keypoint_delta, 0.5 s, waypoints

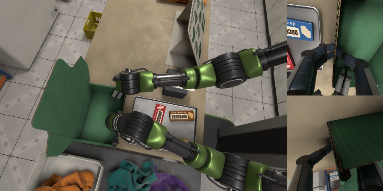R -103 707 267, -42 90 -12, -14 -19 -97, 8, tips 0 -13 142, 12 12 143, -12 12 144. L -69 668 114, -4 98 17, -98 -7 18, 0, tips 0 6 143, 12 -8 145, -12 -7 146. Base. Camera 727, 5 94 34, 100 -5 0

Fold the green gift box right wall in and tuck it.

R500504500501499493503502508t500524489i500487496m500477491 L501509500502500499502500499t500484491i500513494m500513494 B500500500
